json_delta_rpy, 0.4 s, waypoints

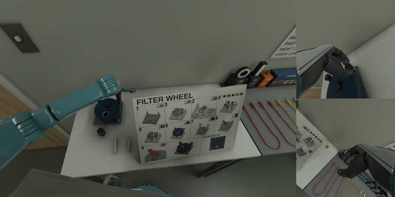R 467 -438 343, 0 0 -100, 92 39 0, 34, tips 15 22 125, 24 72 125, 6 71 125. L 526 244 70, 0 -1 -100, -90 -44 0, 27, tips 15 -25 125, 23 -67 125, 7 -68 125. Base. Head 10 52. Camera 121 14 621, 60 11 -79, 18 -98 0

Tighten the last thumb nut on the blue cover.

{"right": {"position": {"x": 0.1, "y": -0.1, "z": -0.1}, "thumb": {"thumb_x": 0.2, "thumb_y": 0.2, "thumb_z": -0.4}, "index": {"index_x": -0.4, "index_y": -0.1, "index_z": -0.3}, "middle": {"middle_x": 0.1, "middle_y": -0.2, "middle_z": 0.0}}, "left": {"position": {"x": -0.6, "y": 0.4, "z": 0.3}, "rotation": {"roll": 0.5, "pitch": 0.3, "yaw": 49.7}, "grip": 0.29, "thumb": {"thumb_x": -0.2, "thumb_y": 0.2, "thumb_z": 0.0}, "index": {"index_x": 0.0, "index_y": 0.1, "index_z": 0.0}, "middle": {"middle_x": 0.0, "middle_y": -0.1, "middle_z": 0.0}}, "base": {"forward": 0.1, "left": -0.2, "turn_left": 0.0}}
